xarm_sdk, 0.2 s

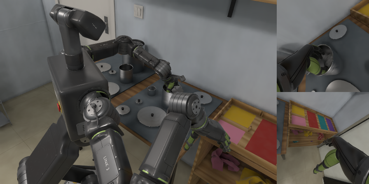R 311 -428 1070, 0 0 -100, 96 -29 0, 96, tips 15 -12 123, 21 106 124, 4 106 125, -13 107 122, -28 104 102. L 529 45 903, 0 0 -100, -88 -47 0, 39, tips 14 -23 124, 24 -83 126, 6 -71 125, -10 -40 66, -22 -39 60. Base. Camera -101 -727 1611, 39 71 -59, 89 -46 2
right.set_servo_cartesian([311.2, -428.0, 1070.0, -179.9, -0.2, 72.9])
right.set_gripper_position(850)
right.move_thumb(15.0, -12.0, 123.1)
right.move_index(21.1, 105.6, 124.2)
right.move_middle(4.0, 106.2, 125.3)
right.move_ring(-12.5, 106.7, 121.6)
right.move_little(-28.1, 104.4, 102.2)
left.set_servo_cartesian([529.1, 44.8, 903.3, 179.9, 0.0, -62.0])
left.set_gripper_position(348)
left.move_thumb(13.9, -22.7, 124.4)
left.move_index(23.7, -83.2, 125.9)
left.move_middle(6.3, -71.0, 125.0)
left.move_ring(-9.8, -40.2, 66.1)
left.move_little(-21.6, -39.2, 59.6)
base.move(0.0, 0.0, 0.0)

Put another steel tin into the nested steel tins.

right.set_servo_cartesian([311.3, -428.0, 1070.0, -179.9, -0.2, 72.9])
left.set_servo_cartesian([528.6, 44.3, 901.3, 179.9, 0.1, -62.0])
left.set_gripper_position(753)
left.move_thumb(15.0, 10.8, 120.9)
left.move_index(23.6, -89.7, 125.5)
left.move_middle(6.3, -93.0, 125.0)
left.move_ring(-9.8, -40.3, 66.4)
left.move_little(-21.2, -39.3, 58.9)
base.move(0.0, -0.2, 0.0)
